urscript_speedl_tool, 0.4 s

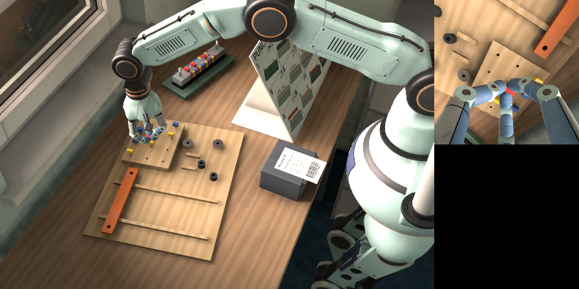R -162 1048 943, 9 100 -3, -97 10 24, 5, tips 0 -9 146, 11 5 146, -10 4 147. Base. Camera 1149, 1 75 66, 100 -1 0

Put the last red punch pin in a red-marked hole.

speedl(in_tool([-0.240, -0.044, -0.081, 0.00, 0.01, 0.27]), a=5)
rq_move(255)
set_thumb([0.000, 0.000, 0.000])
set_index([0.000, 0.000, 0.000])
set_middle([0.000, 0.000, 0.000])
set_base([0.000, 0.000, 0.000])
